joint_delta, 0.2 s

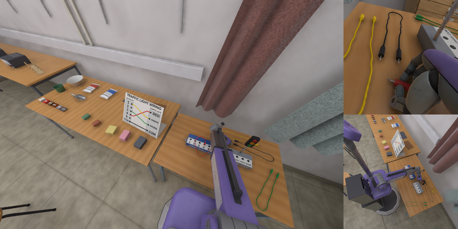R joints -8 65 172 -44 -76 147, 672 -52 -4, 36 -17 -92, -42 -91 0, 0, tips 19 36 104, 19 58 104, 6 32 75, -8 29 69, -17 31 60. Torso joints 709. Base. Head 23 49. Camera 28 202 926, 61 26 -75, 39 -92 0

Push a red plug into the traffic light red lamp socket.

R500500500500499500501t499503498i500495497m500500498r500500498l500500500 B500500500 E500500
